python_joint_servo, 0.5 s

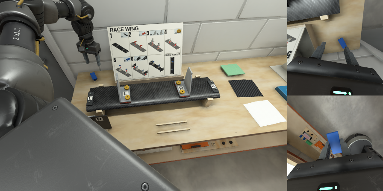R joints 77 56 -96 80 -72 -4 7, 510 -491 65, 0 0 -100, -96 -28 0, 31. L joints 109 64 -133 65 -73 18 112, 456 665 172, -6 0 -100, -38 92 3, 60. Torso joints 815. Base. Head 36 52. Camera 111 45 684, 50 36 -79, 59 -81 0
right.servo_j([1.347, 0.984, -1.682, 1.391, -1.257, -0.072, 0.121])
right.gripper.move(0.031)
left.servo_j([1.897, 1.112, -2.319, 1.126, -1.281, 0.316, 1.961])
left.gripper.move(0.060)
torso.move(0.815)
base.move(0.000, 0.000, 0.000)
head.move(0.634, 0.908)

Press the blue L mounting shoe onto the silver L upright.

right.servo_j([1.347, 0.985, -1.682, 1.392, -1.256, -0.072, 0.121])
right.gripper.move(0.001)
left.servo_j([1.512, 1.028, -2.189, 0.647, -1.102, 0.498, 2.401])
